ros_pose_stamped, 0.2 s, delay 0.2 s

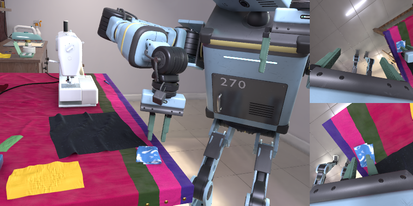R 519 -166 75, 3 -7 -100, 48 -88 8, 26. L 506 126 296, 0 0 -100, 0 -100 0, 110. Camera 1134 108 375, -87 -40 -29, -44 89 7
right_pose: {position: {x: 0.5186, y: -0.1657, z: 0.0750}, orientation: {x: 0.968, y: 0.247, z: 0.008, w: 0.039}}
right_gripper: {position: 0.0256}
left_pose: {position: {x: 0.5059, y: 0.1263, z: 0.2957}, orientation: {x: 1.000, y: 0.000, z: 0.000, w: 0.000}}
left_gripper: {position: 0.1100}

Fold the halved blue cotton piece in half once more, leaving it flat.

right_pose: {position: {x: 0.5300, y: -0.1778, z: 0.0209}, orientation: {x: 0.967, y: 0.254, z: 0.000, w: -0.001}}
right_gripper: {position: 0.0216}
left_pose: {position: {x: 0.5059, y: 0.1262, z: 0.2959}, orientation: {x: 1.000, y: 0.000, z: 0.000, w: 0.000}}
